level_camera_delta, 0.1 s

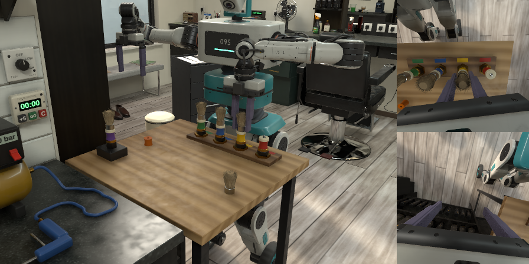R -295 362 1636, 0 100 0, 80 0 -61, 128. L 147 447 1170, 0 100 0, 83 0 -56, 37. Base. Camera 542, 0 37 93, 100 0 0

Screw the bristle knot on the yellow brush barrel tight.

R500500500 L501501500500552499496 B500500500
